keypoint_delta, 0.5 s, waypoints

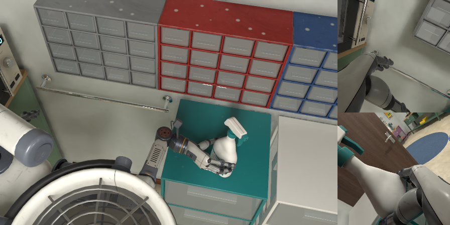R 216 1067 651, 95 16 27, 27 0 -96, 96, tips 13 -7 123, 20 106 124, 3 104 126, -13 104 121, -27 98 106. L -444 1066 754, 76 45 47, 44 16 -88, 96, tips 15 12 123, 21 -106 124, 4 -106 125, -13 -107 122, -28 -104 102. Camera 2070, 1 79 61, 100 -2 0

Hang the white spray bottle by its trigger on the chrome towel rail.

R445493488446497540496497593t501526501i500475504m502482500r501488502l500501499 L499500499501500501501500501
